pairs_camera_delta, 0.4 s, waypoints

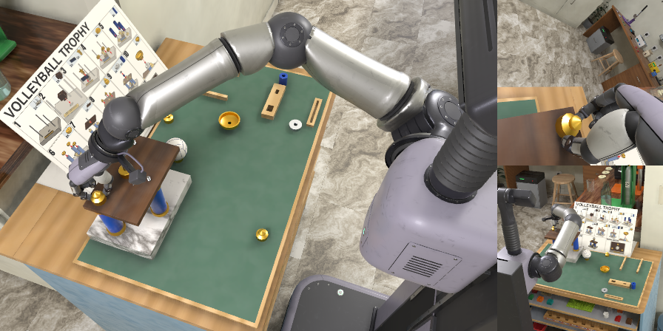R -289 55 799, 0 57 82, -96 23 -15, 9, tips 10 25 104, 12 56 104, 6 38 58, -9 35 52. Base. Camera 866, -1 -56 -83

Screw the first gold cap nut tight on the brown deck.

position x=+0 y=+1 z=-2 rotation rx=+0.1 ry=+0.0 rz=+0.0 grip=+3 thumb thumb_x=-12 thumb_y=-1 thumb_z=+0 index index_x=+13 index_y=+0 index_z=+0 middle middle_x=+0 middle_y=+0 middle_z=-1 ring ring_x=+0 ring_y=+0 ring_z=+0 | base forward=+0 left=+0 turn_left=+0.0
